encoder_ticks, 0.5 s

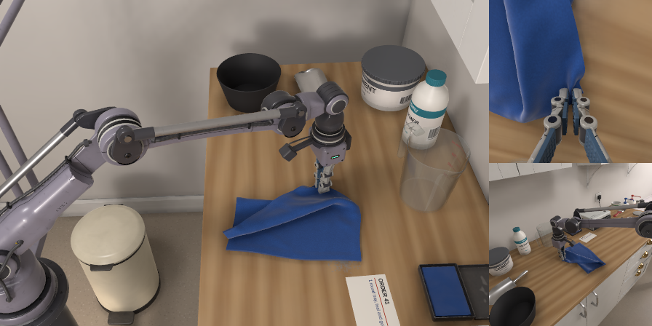R joints -21 57 101 0 90 4, 601 233 921, 0 0 -100, -30 95 0, 4. Camera 449 -498 1761, -1 69 -72, 100 -2 -4
1806,2695,3193,2047,3072,2091,4

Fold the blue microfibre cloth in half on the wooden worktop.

1848,2663,3089,2046,3071,2043,0
